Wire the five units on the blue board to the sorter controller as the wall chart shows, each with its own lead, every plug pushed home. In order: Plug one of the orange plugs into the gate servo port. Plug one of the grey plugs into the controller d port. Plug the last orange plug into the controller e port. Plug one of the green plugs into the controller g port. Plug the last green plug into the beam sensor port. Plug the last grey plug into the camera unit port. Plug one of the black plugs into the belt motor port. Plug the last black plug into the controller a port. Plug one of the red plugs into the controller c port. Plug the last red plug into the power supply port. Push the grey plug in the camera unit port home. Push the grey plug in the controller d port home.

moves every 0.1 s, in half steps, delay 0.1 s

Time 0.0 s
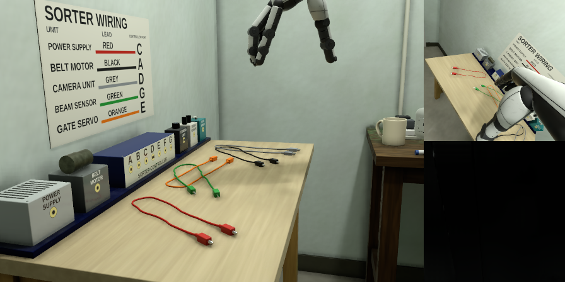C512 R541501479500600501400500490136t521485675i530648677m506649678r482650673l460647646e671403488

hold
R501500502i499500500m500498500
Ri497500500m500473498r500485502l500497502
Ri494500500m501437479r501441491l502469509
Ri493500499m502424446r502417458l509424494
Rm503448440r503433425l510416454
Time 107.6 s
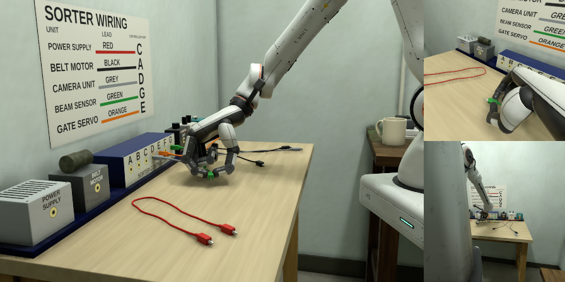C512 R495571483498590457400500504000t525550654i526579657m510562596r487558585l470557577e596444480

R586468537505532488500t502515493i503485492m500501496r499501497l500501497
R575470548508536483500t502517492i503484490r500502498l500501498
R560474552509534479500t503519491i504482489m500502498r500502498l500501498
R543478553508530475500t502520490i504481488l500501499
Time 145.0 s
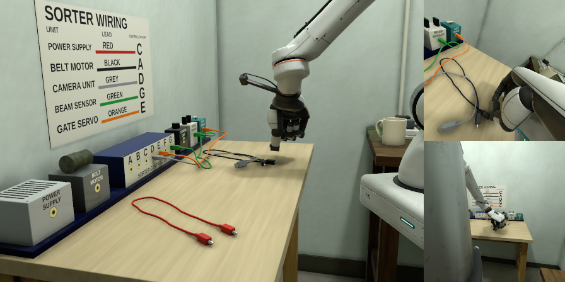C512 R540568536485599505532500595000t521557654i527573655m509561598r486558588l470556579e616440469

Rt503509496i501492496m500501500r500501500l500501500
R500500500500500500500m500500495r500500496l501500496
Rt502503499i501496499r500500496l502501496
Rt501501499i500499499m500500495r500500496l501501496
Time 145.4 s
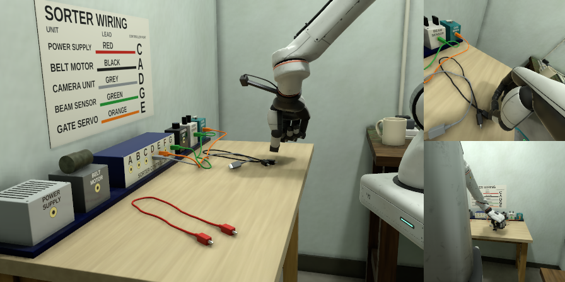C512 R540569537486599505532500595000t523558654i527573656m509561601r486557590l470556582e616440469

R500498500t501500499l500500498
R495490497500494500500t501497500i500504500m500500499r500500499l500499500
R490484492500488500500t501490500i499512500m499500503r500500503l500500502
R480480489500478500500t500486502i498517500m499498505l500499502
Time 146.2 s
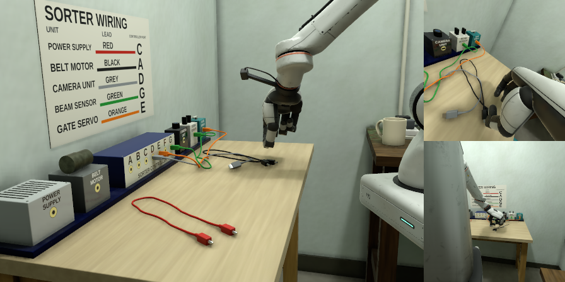C512 R533564533485599502507499600013t524542654i525592656m508560603r486557592l470556583e621440467

R466490482499466502500m500501502
R466494482501466502500i500499500
R468498482500466500500
R468502482498466501500
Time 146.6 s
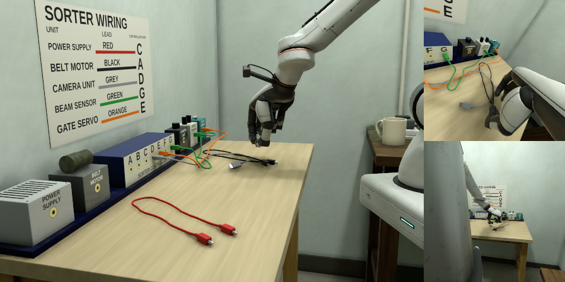C512 R525562528486599498481499598014t524542654i525592656m509561605r486557593l470556585e624440466

R469508483499468502500
R474514486499472502500
R481516491499478502500
R488516495501486502500
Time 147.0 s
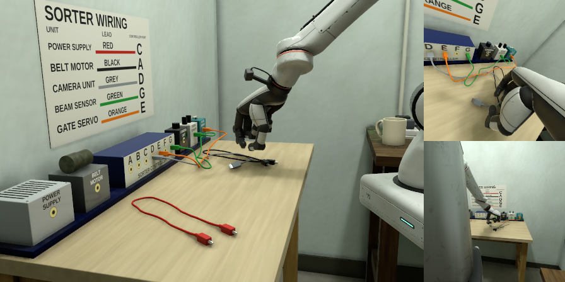C512 R519564525487599494459500591013t524542654i525592656m509561605r486557593l470556585e621440467

R495514495
hold
R500502500
hold
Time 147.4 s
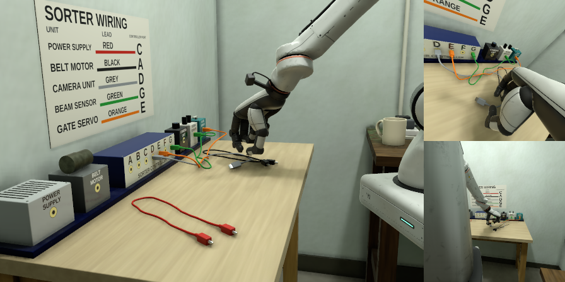C512 R517567524487599494455500589013t524542654i525592656m509561605r486557593l470556585e619440468

hold
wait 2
R498504486500498500500i500501500
R497508472t500505498i500496498m500500499r500500499l501500499
R496510468t500502500i500499500m500500501r500500501l501500500
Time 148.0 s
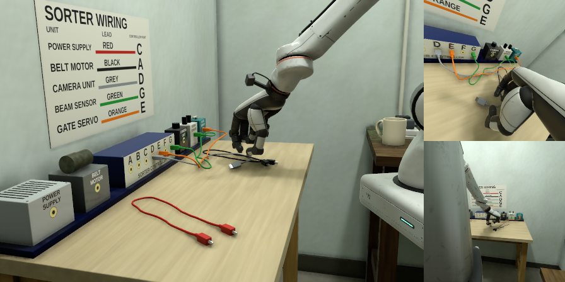C512 R517567523487599494454500589014t524542654i525592656m509561605r486557593l470556585e619440468

R496508468500498500500t500503499i500497499m500501500r501500500
R494510469t501509497i502491496m500501497r500501497l500500497
R494510470498498501500t500499500i499500500m500501500r500501500l500500501
R496514485t500504499i500496499m500500499r500500499l500500499
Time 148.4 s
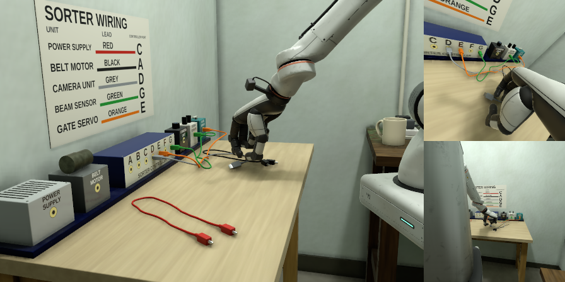C512 R516569516487599494454499589006t525547653i525588654m509562604r486557593l470556584e619440468

R496516501t499495503i499504503m500500503r500499502l500500502
R493512512
R491504519m500500502r500500501
R491502521
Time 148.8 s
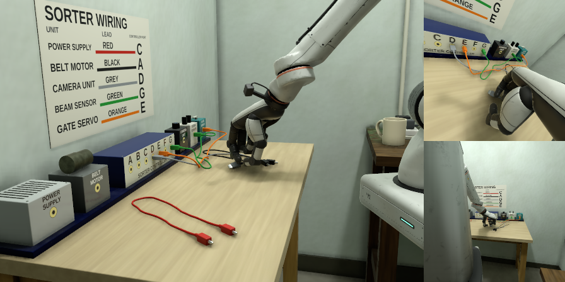C512 R515572515487599493453500588008t524546654i525589656m509562605r486557593l469556585e616440469

R491502521
R491502519
R492504517
R493506514
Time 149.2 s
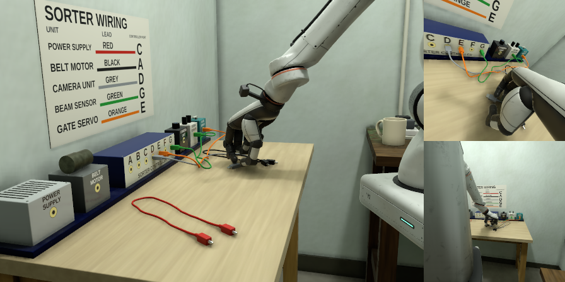C512 R512573519487599493453500588010t524544655i525589657m509562606r486557594l469556585e612440470

R494508510
R497508505
R499508502
R501506502
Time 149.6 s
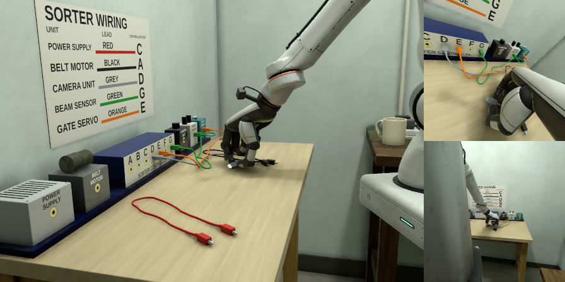C512 R511575522487599493453500588010t524544655i525589657m509562606r486557594l469556585e609441472

hold
R502500499
hold
hold
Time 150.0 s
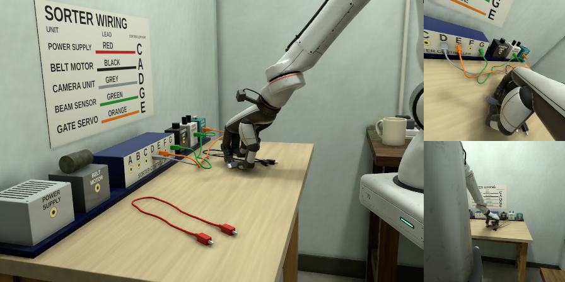C512 R511576522487599493453500588010t524544655i525589657m509562606r486557594l469556585e608441472

hold
hold
hold
hold
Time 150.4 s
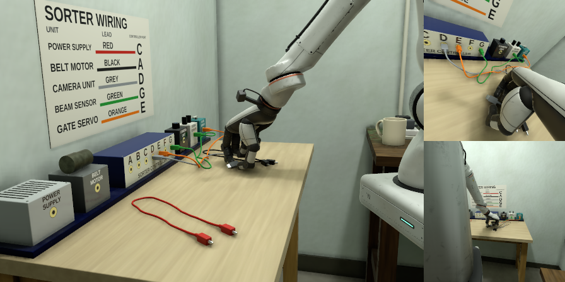C512 R511576522487599493453500588010t524544655i525589657m509562606r486557594l469556585e608441472

R498490501t501502500
R496482501t501506498i501497498m500500498r500500499l501500499
R499478498505500503500t500503500i500498500m499500500r499500500l501500500
R505482495509500504500t500503499i500498499m500500499l500500499
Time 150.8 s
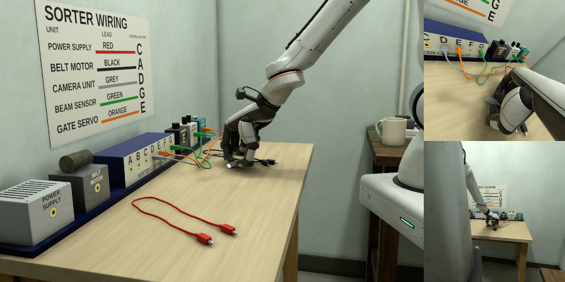C512 R511574522486599493453500588007t525547654i525589656m509562605r486557593l470556585e609441472

R509488487512500505500t501508497i501493497m500500497r500501497l500500497
R508494483512500505500t502514493i503486493m500500495r500500496l501500496
R509500485512500505500t499497502i499501502m500500502r500500501l501500501
R508506490512500505500i498506504m500500503r500500503
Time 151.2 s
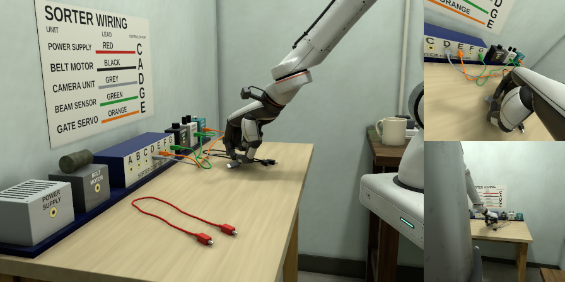C512 R512571520483598501453491588000t526556651i527580652m509562601r486557591l470556582e613440470

R505512497510500506500r500500503
R499512502510500506500m500500501l500500501
R496510507t500499500m500500501
R494508510502500501500
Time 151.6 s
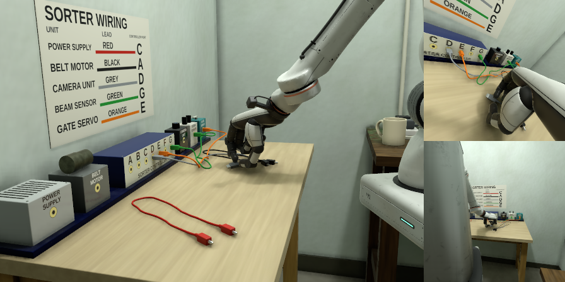C512 R512573520478597509454481587004t524548655i525586656m509562605r486557594l470556584e612440470

R497506511
R496504509
R496502507i500500501
R498502507
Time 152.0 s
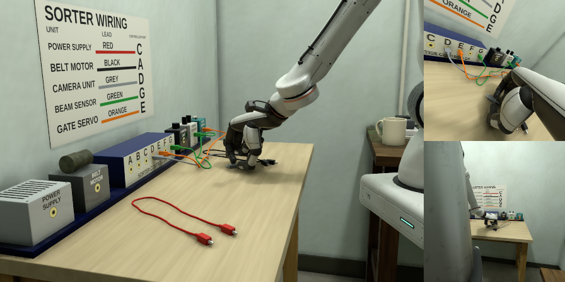C512 R511574522478597510454480586004t524548655i525586656m509562605r486557594l470555585e609441471

hold
hold
hold
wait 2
R500502500i499502502
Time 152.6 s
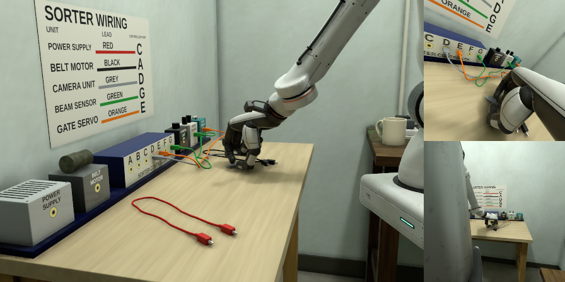C512 R510574523478597511454480586004t524548655i526585656m509562605r486557594l470555585e608441471

R500500500
R499500502
R497500505
R497502505
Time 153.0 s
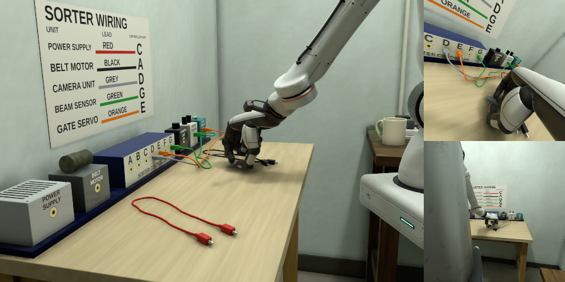C512 R510574523478597511454480586005t524548655i525586657m509562605r486557594l470555585e608441471

R497504503
R497504503498500501500i500500499
R497502503493502498500
R499502502488504495500
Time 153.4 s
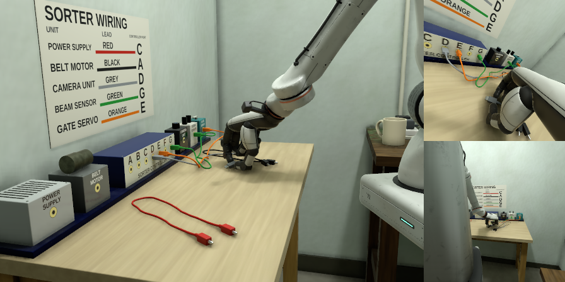C512 R509575524478597509454481587005t524548655i525587657m509562605r486557594l470555585e606441471

R499504504486504493500
R499504502483502492500
R497504503483504490500
R496502501486502493500
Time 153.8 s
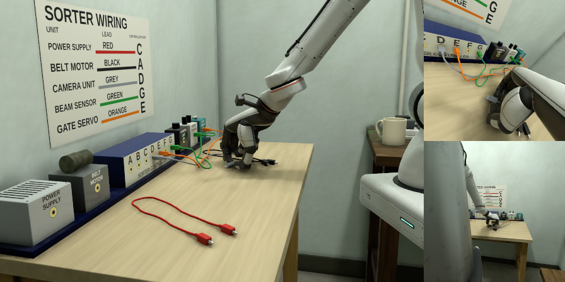C512 R509576524484599498456494590004t524548654i525587657m509562605r486557594l470555585e606441472

hold
R502500499498500499500
hold
Rt501499500i500499500
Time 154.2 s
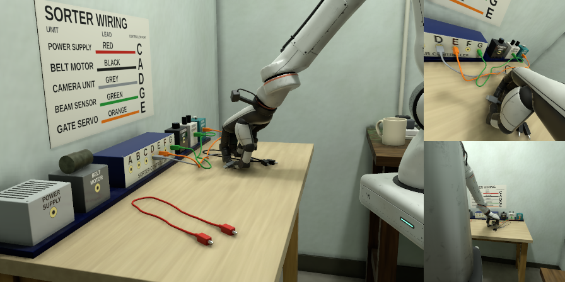C512 R509576524487599493456500590004t524548655i525586657m509562605r486557594l470555585e605441473

hold
R500502500t500504500i500496500
Ri501496500
Rt500499500i500499500
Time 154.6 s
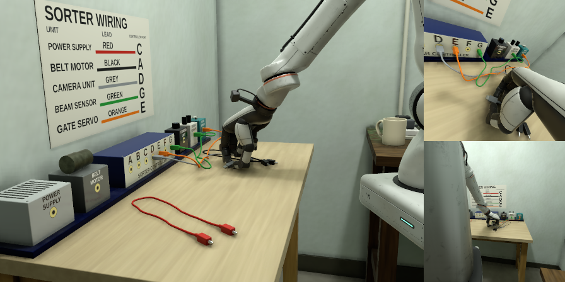C512 R509576524487599493456500590003t525549655i525585657m509562605r486557594l470555585e605441473

Rt501504498i501495498m500500498r500500498l501500499
Rt501510495i502490494m500500495r500500496l501500496
Rt502515493i503486492r500500496
Ri502487493m500500495r500500496l501501496
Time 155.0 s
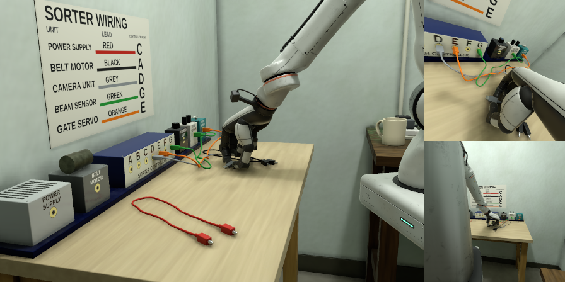C512 R509577524487599493456500590001t525550653i526583656m509562602r486557591l470556582e605441473

Ri502487494m500500496r500500496l501501496
Rm500500496r500501496
Rt501509497i502490496m500500496r500501496l500501497
R502490499t500504499i500494498m500500496r500501496l500501497
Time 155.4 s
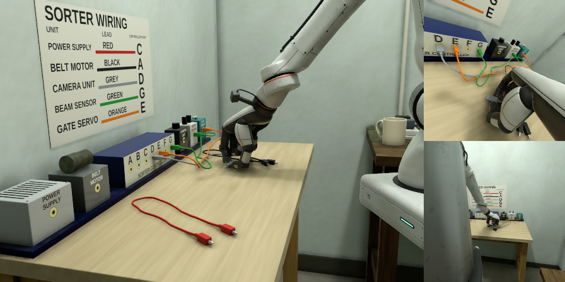C512 R509577524487599493456500590000t525551653i526583656m509562596r486557586l470557577e605441473

R500474500m500500496r500501496l500501497
R500456508500506500500i501494497m500500496r500501496l500501497
R502442524500518500500t501505498m500501497r499501497
R503446536500528500500t501507497i501492496m500502498r499502498l500501498
